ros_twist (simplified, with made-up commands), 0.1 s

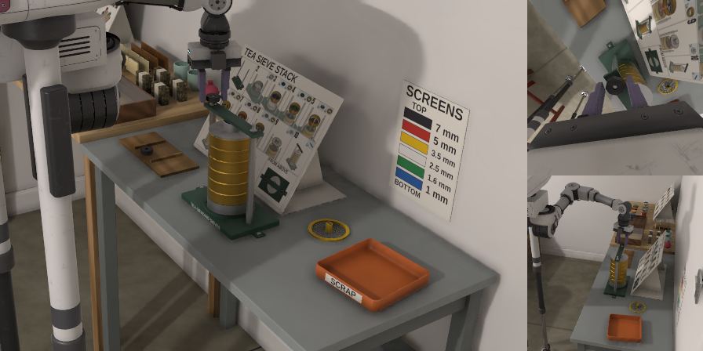R 647 203 259, 0 0 -100, 94 -34 0, 39. Base. Camera -329 -1234 959, 55 70 -46, 80 -60 5

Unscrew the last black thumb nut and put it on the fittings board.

twist: {linear: {x: 0.000, y: 0.000, z: 0.000}, angular: {x: -0.01, y: 0.00, z: -2.17}}
gripper: {position: 0.039}
cmd_vel: {linear: {x: 0.000, y: 0.000}, angular: {z: 0.00}}
